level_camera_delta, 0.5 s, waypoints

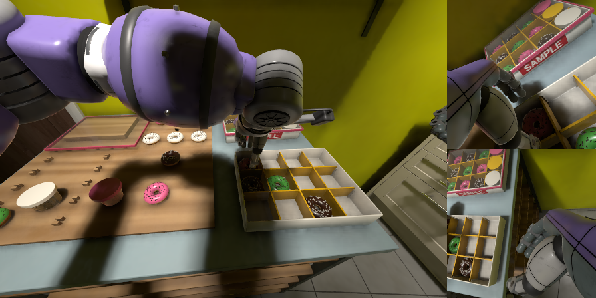R 420 141 219, -65 61 -46, -2 59 81, 39, tips 15 20 124, 21 74 125, 4 74 125, -12 75 122. L 69 262 290, 0 100 0, 6 0 -100, 63, tips 16 -8 125, 24 -86 126, 6 -86 126, -10 -40 66. Base. Camera 323, 0 65 76, 100 0 0

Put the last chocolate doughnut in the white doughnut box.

R500500500t500500500i500500500m500500500 L500503528500500500491t499495500i500505500m500505500r500500500 B500500500
